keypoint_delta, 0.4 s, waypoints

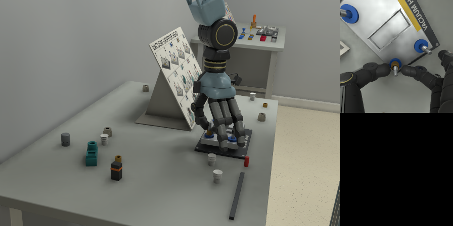R 137 434 1019, 1 100 -3, 53 -3 -84, 19, tips 0 -24 157, 30 96 176, 0 19 159, -30 96 176. Base. Camera 488, 2 35 93, 100 -5 0

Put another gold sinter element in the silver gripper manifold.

R480455491498500510500500490t500496500i500527484m500506500r500525484 B500500500
